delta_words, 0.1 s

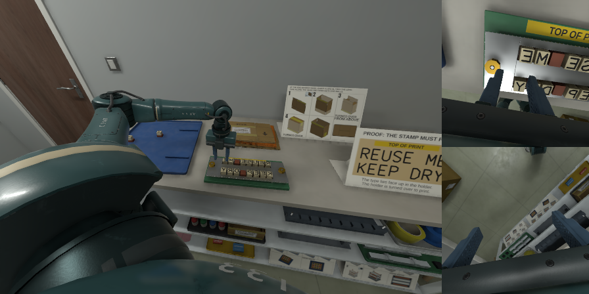R 429 223 -116, 0 100 0, -72 0 70, 110. L 2 419 468, 0 100 0, 98 0 -19, 38. Base. Head 44 38. Camera 1372, 0 61 79, 100 0 0

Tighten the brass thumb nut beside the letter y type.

R right 0 L left 24 down 2 away 3 ccw 21 B500500500 E499500
